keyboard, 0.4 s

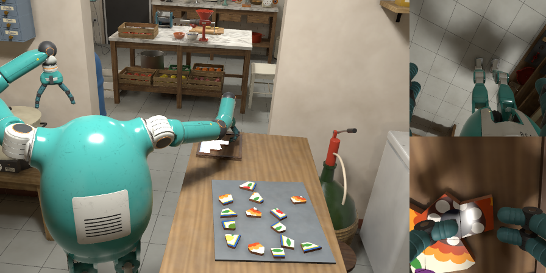R 151 958 1810, 0 100 -1, 98 0 -21, 38, tips 0 -28 130, 12 27 131, -12 27 131. L -628 679 1578, 0 100 0, 95 0 32, 126, tips 0 75 145, 12 -74 147, -12 -74 147. Base. Camera 993, 2 46 89, 100 -4 0

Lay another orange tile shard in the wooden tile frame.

R> d3 r16 s16 q3
